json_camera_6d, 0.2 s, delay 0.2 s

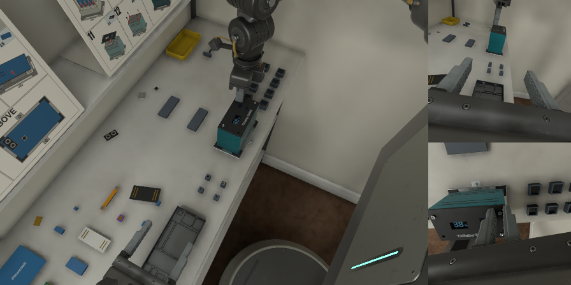R 71 -129 800, -3 51 86, 31 -82 49, 13. L -92 188 586, 45 -68 58, 89 40 -22, 84. Base. Camera 1585, 2 -51 -86
{"right": {"position": [0.071, -0.129, 0.800], "rotation": [-0.950, -0.281, 0.134, 0.310, -0.815, 0.489], "gripper": 0.013}, "left": {"position": [-0.092, 0.188, 0.586], "rotation": [0.081, -0.611, -0.788, 0.890, 0.400, -0.219], "gripper": 0.084}, "base": [0.000, 0.000, 0.000]}

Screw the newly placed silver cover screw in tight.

{"right": {"position": [0.071, -0.130, 0.800], "rotation": [-0.950, -0.282, 0.135, 0.311, -0.815, 0.489], "gripper": 0.000}, "left": {"position": [-0.092, 0.188, 0.586], "rotation": [0.081, -0.611, -0.788, 0.890, 0.400, -0.219], "gripper": 0.084}, "base": [0.000, 0.000, 0.000]}
